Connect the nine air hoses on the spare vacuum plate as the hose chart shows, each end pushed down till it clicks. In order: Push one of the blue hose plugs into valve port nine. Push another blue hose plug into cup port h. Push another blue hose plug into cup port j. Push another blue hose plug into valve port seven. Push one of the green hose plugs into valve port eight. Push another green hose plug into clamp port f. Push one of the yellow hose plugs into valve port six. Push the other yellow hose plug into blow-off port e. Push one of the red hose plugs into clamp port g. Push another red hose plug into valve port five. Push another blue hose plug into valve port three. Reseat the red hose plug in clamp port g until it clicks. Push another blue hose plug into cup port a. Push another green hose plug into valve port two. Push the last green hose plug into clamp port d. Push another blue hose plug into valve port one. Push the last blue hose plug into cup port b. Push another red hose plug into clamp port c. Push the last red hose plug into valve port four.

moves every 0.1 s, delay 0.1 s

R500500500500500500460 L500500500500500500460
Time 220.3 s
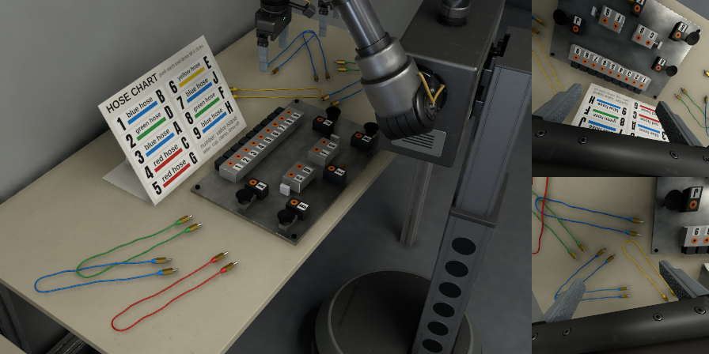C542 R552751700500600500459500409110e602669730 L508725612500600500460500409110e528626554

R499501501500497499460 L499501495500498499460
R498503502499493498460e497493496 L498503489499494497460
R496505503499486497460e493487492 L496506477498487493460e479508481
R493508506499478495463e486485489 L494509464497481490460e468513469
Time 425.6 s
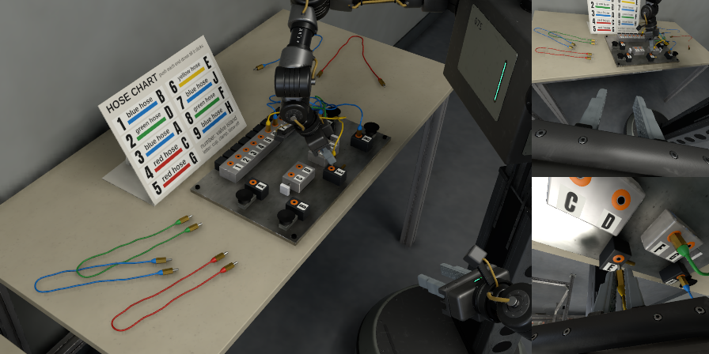C542 R549790590549587509483500598013e530692631 L577728441456550575586500551040e672693405

R500506500
R500506500
R500506500
R500506500
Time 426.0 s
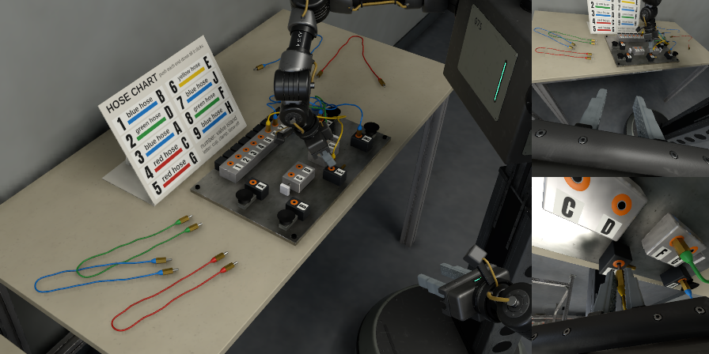C542 R549792590549587509483500598013e530694631 L577728441456550575586500551040e672693405

R500506500
R500507500
R501508500
R500508500
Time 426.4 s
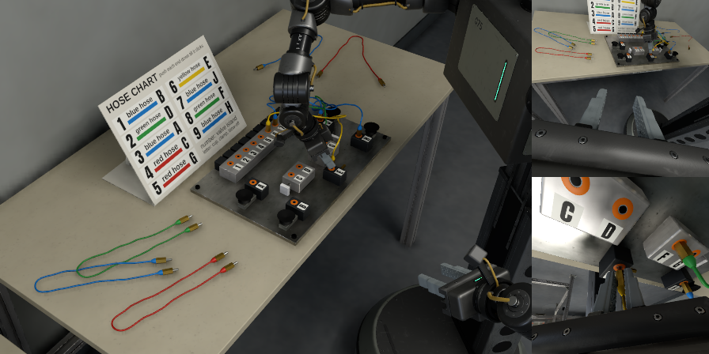C542 R549794590549587509483500598013e530695630 L577728441456550575586500551040e672693405

R501509500
R501510500
R501512500
R500510500
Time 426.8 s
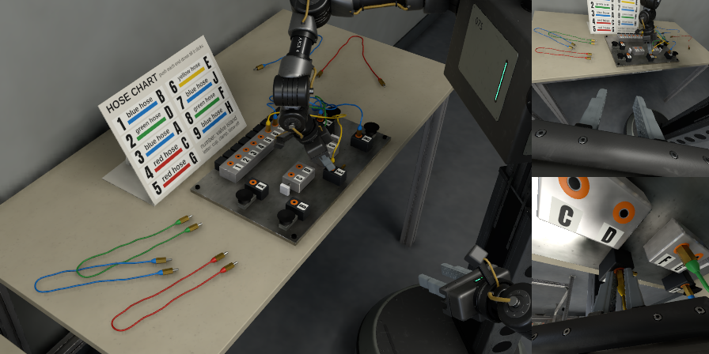C542 R549796590549587509483500598013e531696629 L578728441456550575586500551040e672693405

hold
hold
R500501500500500500500
hold
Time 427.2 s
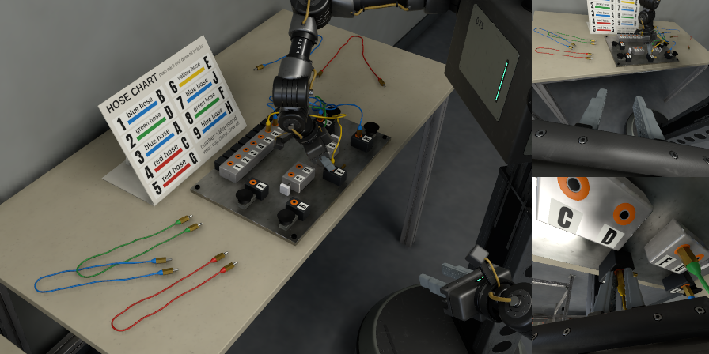C542 R549796590550586509483500598013e531697629 L578728441456550575586500551040e672693405

hold
hold
hold
hold
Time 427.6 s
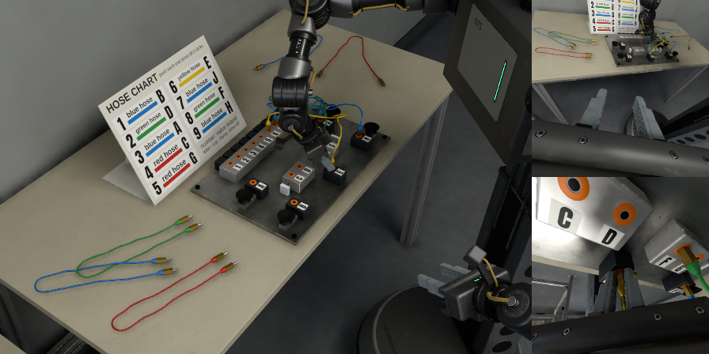C542 R549796590550586509482500598013e531696629 L577728441456550575586500551040e672693405

R501500500499500501500
R501499500
hold
hold
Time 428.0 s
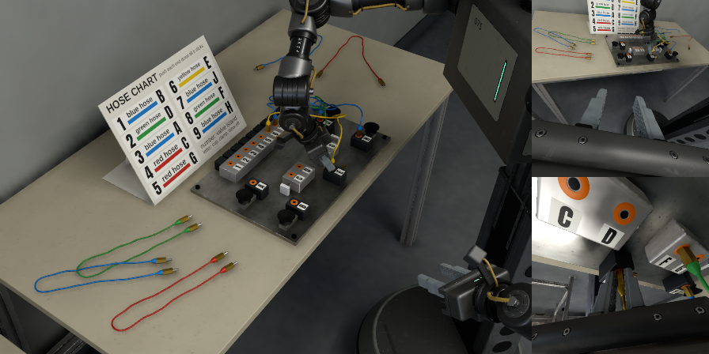C542 R549796590549587509482500598013e531696630 L577728441456550575586500551040e672693405

hold
R500499500500500500510
R500499500500500500509
hold
hold
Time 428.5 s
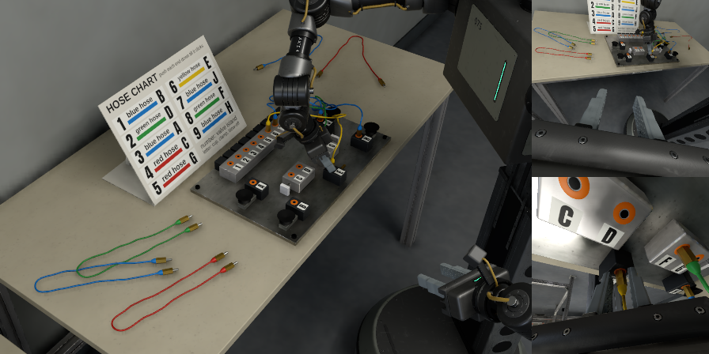C542 R549796590549587509482500598023e531696630 L577728441456550575586500551040e672693405

R499497500
R496492499
R491483499
R488473498
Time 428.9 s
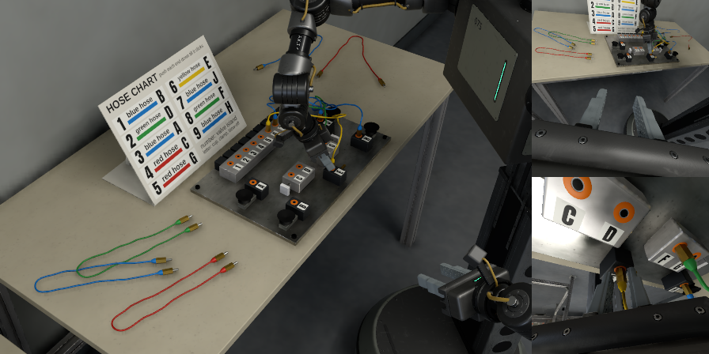C542 R548793590549587509482500598022e530695630 L577728441456550575586500551040e672693405

R487464498
R490457498
R493454499
R497456500e500462505
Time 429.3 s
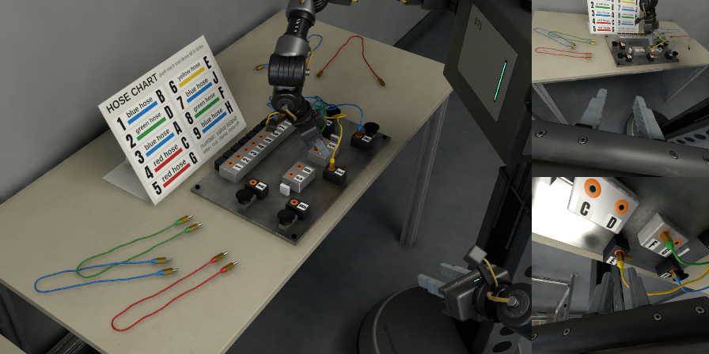C542 R543779589549587508483500598022e530686631 L577728441456550575586500551040e672693405

R500463500e501463503
R501473500e502474500
R501484500500500499500e501487502
hold
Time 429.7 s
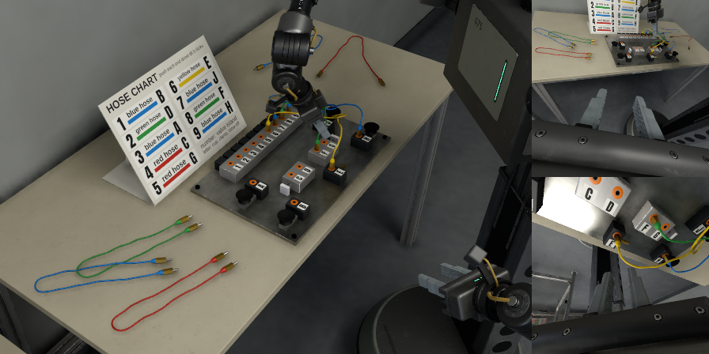C542 R543765589549587509483500598022e530673632 L577728441456550575586500551040e672693405

hold
hold
hold
R500494500500500500518
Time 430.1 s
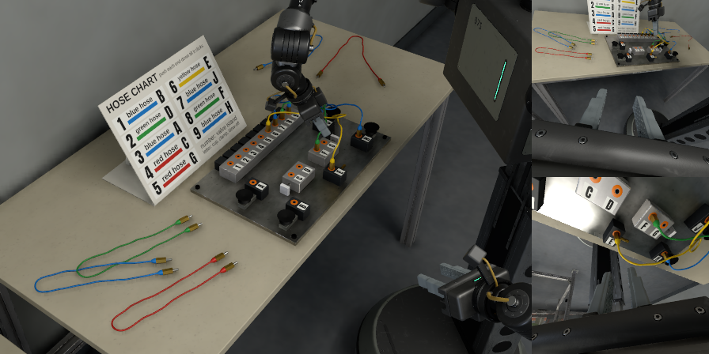C542 R543765589549587508483500598022e530672633 L577728441456550575586500551040e672692405

R500487500
R500480500
R500477501
R500478501
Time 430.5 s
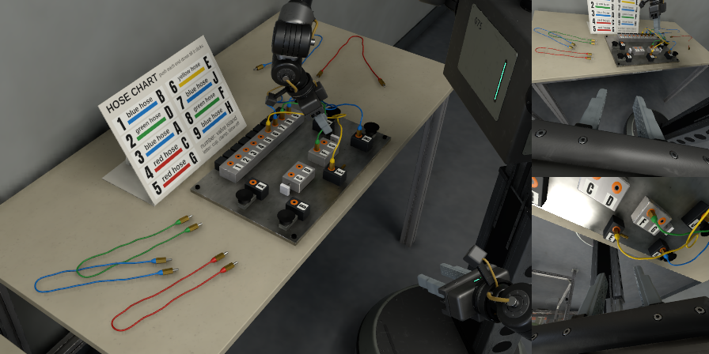C542 R543759589549587508483501598040e531669633 L577728441456550575586500551040e672692405

R500482500e503483500
R500489500e503485497
Re502491497
hold
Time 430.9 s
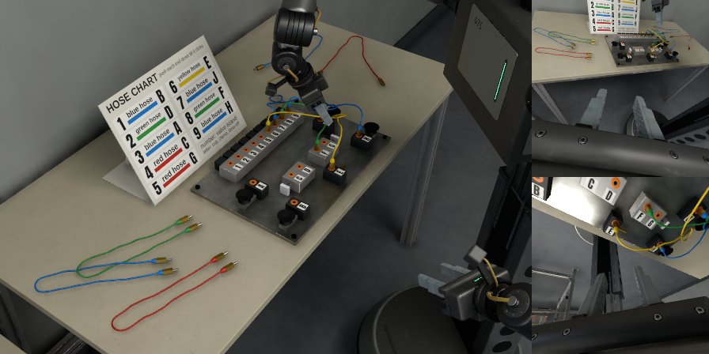C542 R543753589549587508483500598040e532662634 L577728441456550575586500551040e672692405

hold
hold
B503500498
B512500491
B524500481
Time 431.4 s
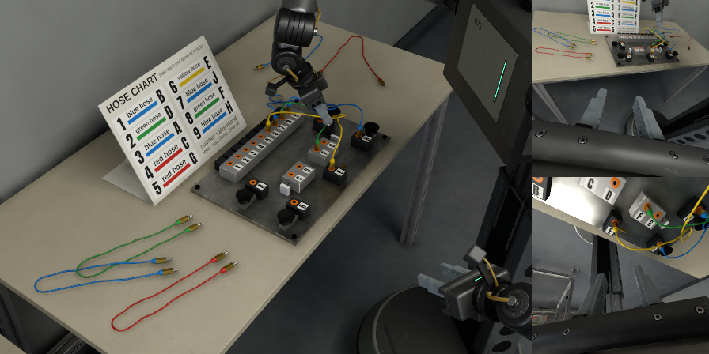C542 R542753589549587508483500599040e532662634 L577728441456550575586500551040e671693405

B537499471
R494503501 L492502501 B547498463
B556498457
B561498454
